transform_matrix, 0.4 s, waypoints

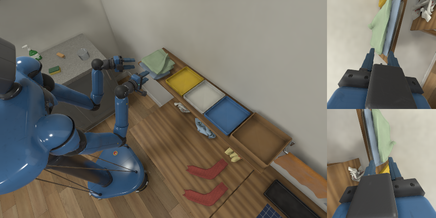R 586 -5 402, 89 31 -33, 34 0 94, 40. L 586 154 403, 90 -31 -32, -34 0 -94, 41. Base. Camera 264 -676 1138, 28 46 -84, 77 -63 -9
right matrix: -0.289 0.344 0.893 0.586 0.951 -0.002 0.308 -0.005 0.108 0.939 -0.327 0.402; gripper: 0.040
left matrix: -0.289 -0.339 0.895 0.586 -0.952 0.004 -0.306 0.154 0.100 -0.941 -0.324 0.403; gripper: 0.041
base: 0.000 0.000 0.000

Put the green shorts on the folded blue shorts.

right matrix: -0.283 0.361 0.888 0.590 0.953 0.001 0.303 -0.001 0.109 0.932 -0.345 0.407
left matrix: -0.278 -0.357 0.892 0.586 -0.953 -0.012 -0.302 0.156 0.119 -0.934 -0.337 0.400
